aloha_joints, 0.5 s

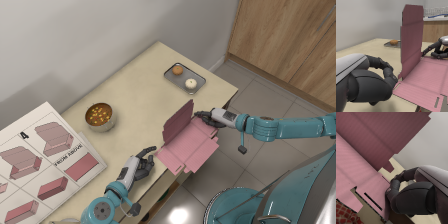R joints 5 26 -41 123 -29 -58 53, 442 -123 805, 43 4 -90, 90 7 43, 0, tips 33 77 94, 29 109 122, 5 40 64. L joints 27 31 -13 91 88 -75 -19, 466 165 862, -31 -57 -76, -76 63 -17, 0, tips 32 -78 94, 29 -110 121, 5 -40 64. Torso joints 284. Base. Camera 291 232 1511, 38 -34 -86, -74 -67 -5
[0.473, 0.545, -0.225, 1.587, 1.534, -1.311, -0.323, 0.00, 0.032, -0.078, 0.094, 0.029, -0.110, 0.121, 0.005, -0.040, 0.064, 0.087, 0.454, -0.715, 2.151, -0.498, -1.019, 0.929, 0.00, 0.033, 0.077, 0.094, 0.029, 0.109, 0.122, 0.005, 0.040, 0.064, 0.284, 0.000, 0.000, 0.000]

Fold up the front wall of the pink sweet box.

[0.410, 0.567, -0.197, 1.655, 1.539, -1.287, -0.359, 0.00, 0.032, -0.078, 0.094, 0.029, -0.110, 0.122, 0.005, -0.040, 0.063, 0.098, 0.449, -0.717, 2.118, -0.491, -1.019, 0.924, 0.00, 0.032, 0.072, 0.100, 0.029, 0.108, 0.122, 0.005, 0.040, 0.064, 0.284, 0.000, 0.000, 0.000]
